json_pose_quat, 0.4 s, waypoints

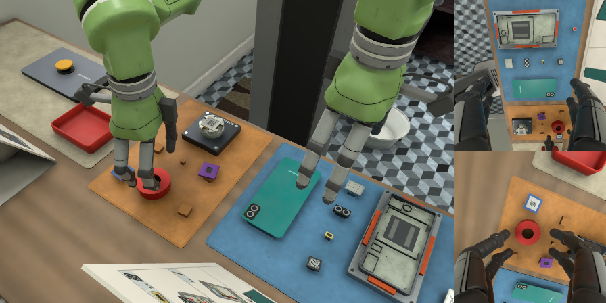R 484 -125 58, -1 0 -100, -98 -19 1, 64, tips 18 -40 147, 18 40 146, -18 40 146, -18 -39 146. L 429 151 143, 0 0 -100, 97 -26 0, 126, tips 18 74 147, 18 -74 147, -18 -74 147, -18 74 147. Camera 791 128 497, -63 -25 -74, -38 93 1
{"right": {"position": [0.484, -0.125, 0.058], "rotation": [0.001, 0.770, -0.638, -0.003], "gripper": 0.064, "thumb": [0.018, -0.040, 0.147], "index": [0.018, 0.040, 0.146], "middle": [-0.018, 0.040, 0.146], "ring": [-0.018, -0.039, 0.146]}, "left": {"position": [0.429, 0.151, 0.143], "rotation": [0.000, -0.792, -0.610, 0.001], "gripper": 0.126, "thumb": [0.018, 0.074, 0.147], "index": [0.018, -0.074, 0.147], "middle": [-0.018, -0.074, 0.147], "ring": [-0.018, 0.074, 0.147]}}

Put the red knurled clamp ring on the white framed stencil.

{"right": {"position": [0.490, -0.127, 0.015], "rotation": [-0.001, 0.792, -0.610, 0.001], "middle": [-0.018, 0.040, 0.147], "ring": [-0.018, -0.040, 0.146]}}
